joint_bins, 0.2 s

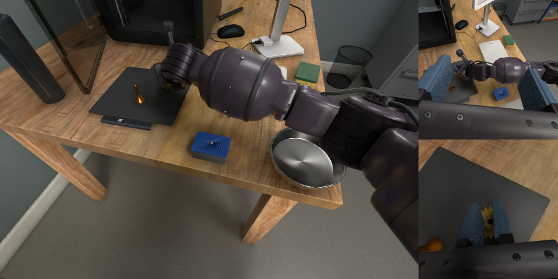R joints 110 16 -66 73 29 -52 -131, 795 263 40, 59 53 -61, 66 -75 -1, 17. L joints 10 102 82 144 83 -64 -127, 550 235 426, 85 -38 -35, -42 -91 -3, 94. Torso joints 55. Camera 347 19 374, 59 16 -79, 26 -97 0

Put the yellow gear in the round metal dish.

134 132 131 136 135 120 127 29 128 128 128 128 128 128 128 255 128
